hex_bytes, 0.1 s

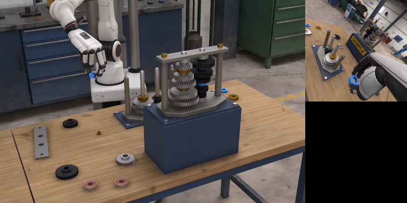R -272 625 1647, 0 100 -1, 82 0 -57, 31, tips 21 39 176, 34 91 178, 8 92 178, -14 61 79, -32 59 72. Base. Camera 1676, -1 43 91, 100 2 0

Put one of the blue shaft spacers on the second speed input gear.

8AC8847937F280D7DAE2C800800800800800800800800800800800800800800800800800800
